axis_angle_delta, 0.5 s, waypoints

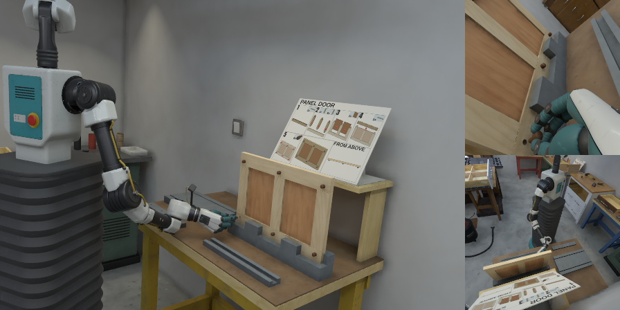R 380 -553 68, 84 -52 -15, -54 -82 -18, 0, tips 15 40 124, 25 59 126, 6 51 124, -10 43 56, -22 41 51. Base. Camera -1019 -1048 607, 92 34 -19, 36 -93 8

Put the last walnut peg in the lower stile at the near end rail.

position: 1.0 -0.5 -0.2; rotation: -0.21 -0.50 -0.84 1.6; thumb: 0.2 0.7 -0.2; index: -0.3 -1.0 -0.4; middle: 0.0 0.2 0.1; ring: 0.0 -0.1 0.0; little: 0.1 -0.1 0.1
base: 0.0 0.0 0.0
